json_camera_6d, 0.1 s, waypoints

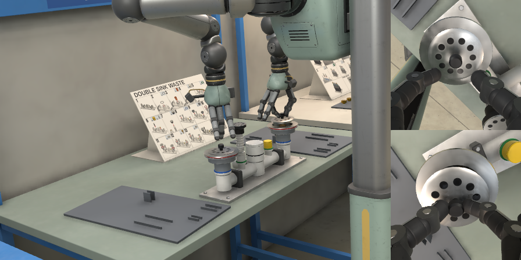R 304 -60 1945, 9 96 25, -90 19 -40, 12, tips 0 -16 144, 23 88 141, 0 14 146, -23 77 145. L 74 4 1686, 9 96 25, -11 -24 96, 31, tips 0 26 145, 23 -102 129, 0 -23 147, -23 -103 129. Base. Camera 641, -9 -96 -25
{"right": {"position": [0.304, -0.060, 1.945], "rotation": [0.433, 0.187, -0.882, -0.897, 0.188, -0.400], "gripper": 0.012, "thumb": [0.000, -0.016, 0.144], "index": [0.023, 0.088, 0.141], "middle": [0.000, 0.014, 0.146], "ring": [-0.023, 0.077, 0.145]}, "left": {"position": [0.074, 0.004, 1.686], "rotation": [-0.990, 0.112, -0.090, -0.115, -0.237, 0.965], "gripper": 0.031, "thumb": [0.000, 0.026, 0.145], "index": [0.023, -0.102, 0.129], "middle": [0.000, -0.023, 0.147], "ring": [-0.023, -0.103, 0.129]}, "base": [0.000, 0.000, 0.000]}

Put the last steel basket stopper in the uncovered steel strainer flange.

{"right": {"position": [0.305, -0.055, 1.943], "rotation": [0.432, 0.182, -0.883, -0.899, 0.162, -0.407], "gripper": 0.000, "thumb": [0.000, -0.003, 0.139], "index": [0.023, 0.089, 0.140], "middle": [0.000, -0.006, 0.137], "ring": [-0.023, 0.078, 0.145]}, "left": {"position": [0.074, 0.004, 1.687], "rotation": [-0.990, 0.117, -0.083, -0.110, -0.241, 0.964], "gripper": 0.032, "thumb": [0.000, 0.026, 0.145], "index": [0.023, -0.102, 0.130], "middle": [0.000, -0.024, 0.147], "ring": [-0.023, -0.102, 0.129]}, "base": [0.000, 0.000, 0.000]}
